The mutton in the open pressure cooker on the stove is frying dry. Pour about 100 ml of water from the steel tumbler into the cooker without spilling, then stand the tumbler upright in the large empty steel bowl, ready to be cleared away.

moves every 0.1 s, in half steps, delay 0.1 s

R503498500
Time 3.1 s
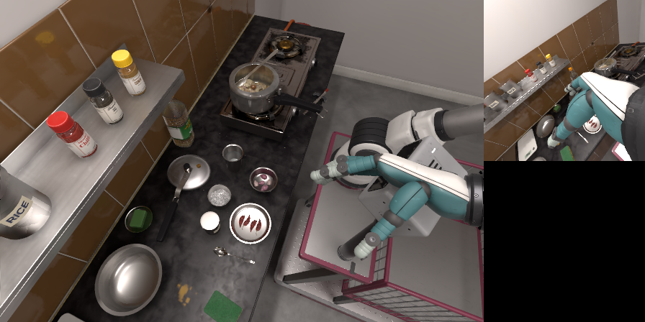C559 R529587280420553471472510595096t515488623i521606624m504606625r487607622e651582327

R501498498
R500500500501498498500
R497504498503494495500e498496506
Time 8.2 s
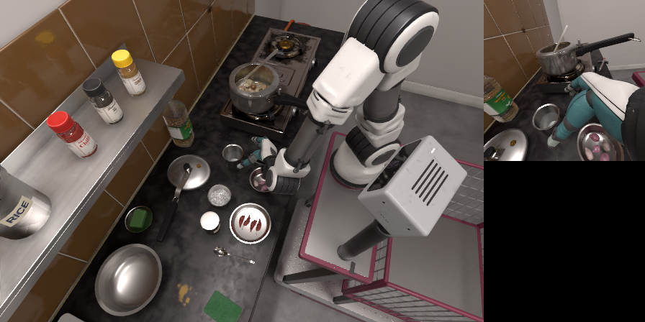C559 R499684367438571533546500589096t515488623i521606624m504606625r487607622e558566347

R470536518
R458550525i500493501m500495500r500495500
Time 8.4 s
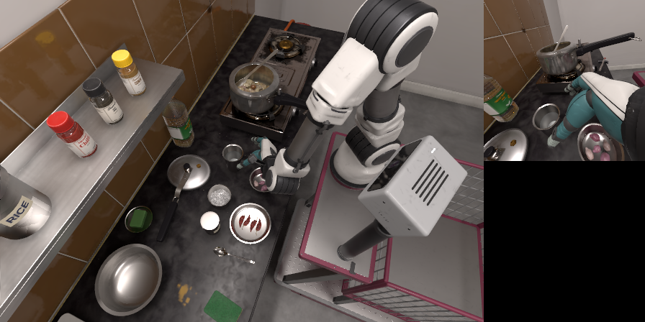C559 R498685368437571533546500589096t515489623i521604625m504605625r488606622e556567347

R456552525t500507500i500494500m500495500r500495500
R460548523t500506500i500495500m500495500r500495500
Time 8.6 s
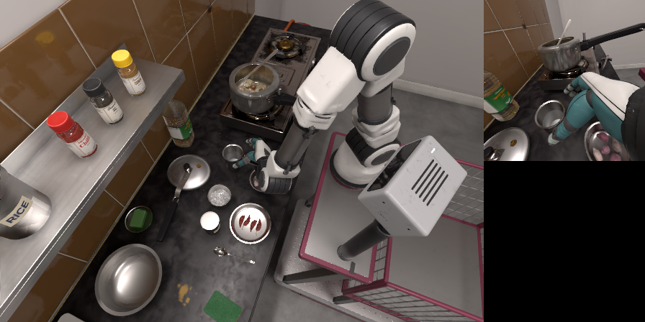C559 R494691370438571533546500589094t515492624i521600625m504601625r488602622e548570346

R465540519t500506500i500496500m500495500r500495500
R472530515t500505500i500495500m500495500r500495500
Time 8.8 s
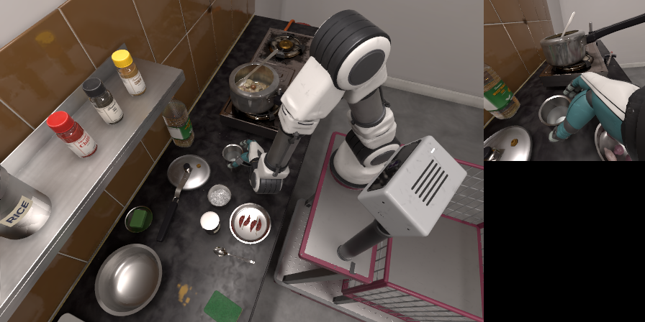C559 R489696373438571533546500589085t515497624i521595625m504598625r488598622e541574345

R480520511t500506500i500495500m500495500r500495500
R491510506t500506500i500496500m500495500r500495500
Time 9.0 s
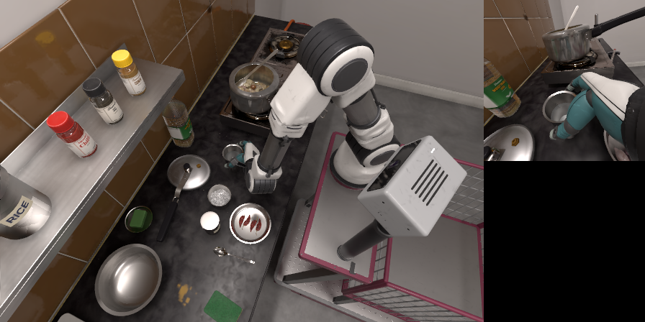C559 R486700375438571533546500589080t515499624i521593625m504595625r488595622e537577345

Rt500506500i500495500m500495500r500495500
Rt500506500i500495500m500495500r500495500
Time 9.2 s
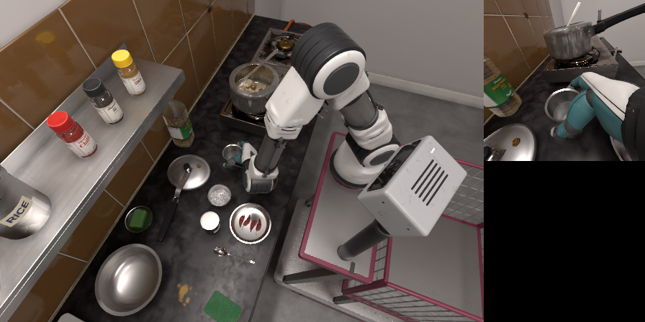C559 R484702376438571533546500589073t515503624i521590625m504592625r488592622e535578345

R501496498t500505500i500495500m500495500r500495500
Rt499500500i500495500m500495500r500495500
